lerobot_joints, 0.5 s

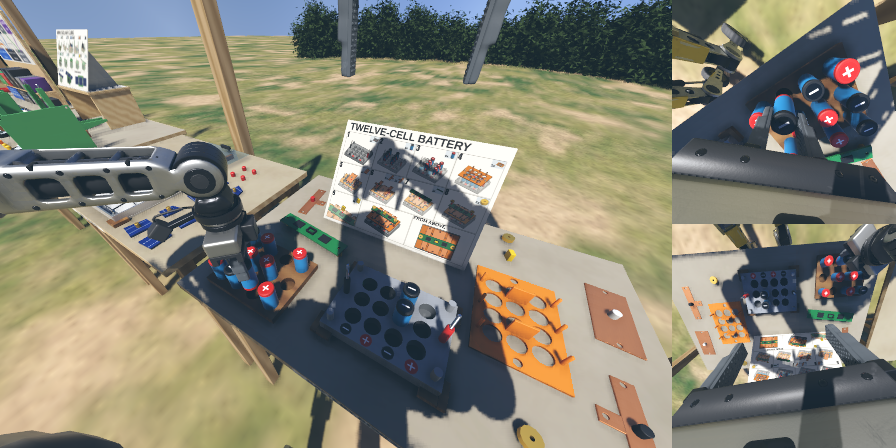R joints 133 5 -94 62 -51 109 -108, 403 5 435, 0 0 -100, 16 99 0, 110. L joints 97 66 -102 124 90 -84 -6, 358 253 109, 0 0 -100, 90 44 0, 32. Torso joints 429. Base. Head 12 41. Camera 123 18 461, 74 16 -65, 21 -98 0
{"right_j1.pos": 133.3, "right_j2.pos": 4.8, "right_j3.pos": -93.5, "right_j4.pos": 62.1, "right_j5.pos": -50.5, "right_j6.pos": 109.2, "right_j7.pos": -107.9, "right_grip.pos": 100, "left_j1.pos": 97.4, "left_j2.pos": 65.7, "left_j3.pos": -101.8, "left_j4.pos": 124.1, "left_j5.pos": 89.7, "left_j6.pos": -84.1, "left_j7.pos": -5.8, "left_grip.pos": 29, "t1.pos": 428.9, "forward.pos": 0.0, "left.pos": 0.0, "turn_left.pos": 0.0, "pan.pos": 11.9, "tilt.pos": 40.8}

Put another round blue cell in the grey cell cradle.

{"right_j1.pos": 133.4, "right_j2.pos": 4.7, "right_j3.pos": -93.5, "right_j4.pos": 61.9, "right_j5.pos": -50.5, "right_j6.pos": 109.3, "right_j7.pos": -107.9, "right_grip.pos": 100, "left_j1.pos": 102.2, "left_j2.pos": 49.8, "left_j3.pos": -98.1, "left_j4.pos": 125.6, "left_j5.pos": 97.2, "left_j6.pos": -86.5, "left_j7.pos": 11.1, "left_grip.pos": 19, "t1.pos": 428.2, "forward.pos": -0.1, "left.pos": 0.0, "turn_left.pos": 0.0, "pan.pos": 11.9, "tilt.pos": 40.8}
